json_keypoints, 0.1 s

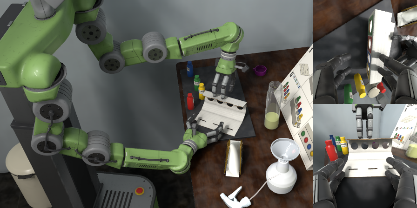R 502 135 38, 32 94 -16, 95 -32 0, 100, tips 18 -58 146, 18 58 146, -18 58 147, -18 -58 147. L 551 275 89, -11 -33 -94, -29 -89 34, 65, tips 18 40 147, 18 -40 147, -18 -40 147, -18 41 147. Base. Camera 675 -1068 1358, -21 68 -70, 98 19 -11
{"right": {"points": [463.8, 22.5, 56.3, 445.1, 153.9, 37.7, 558.5, 115.6, 37.7], "thumb": [18.4, -57.5, 146.2], "index": [18.4, 58.1, 146.4], "middle": [-18.4, 58.3, 146.5], "ring": [-18.4, -58.2, 146.6]}, "left": {"points": [564.6, 314.4, 201.3, 538.9, 237.6, 103.1, 563.7, 313.1, 74.1], "thumb": [18.4, 40.5, 146.7], "index": [18.4, -40.1, 146.7], "middle": [-18.4, -40.5, 146.6], "ring": [-18.4, 40.6, 146.6]}, "base": [0.0, 0.0, 0.000]}

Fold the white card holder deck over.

{"right": {"points": [461.5, 22.6, 44.9, 443.1, 153.8, 23.7, 556.5, 114.9, 24.1], "thumb": [18.4, -57.6, 146.2], "index": [18.4, 57.9, 146.3], "middle": [-18.4, 62.6, 145.9], "ring": [-18.4, -49.4, 147.6]}, "left": {"points": [565.1, 313.8, 192.8, 541.8, 244.3, 91.8, 561.6, 304.9, 68.4], "thumb": [18.4, 30.5, 145.7], "index": [18.4, -25.1, 144.7], "middle": [-18.4, -25.5, 144.6], "ring": [-18.4, 25.6, 144.6]}}
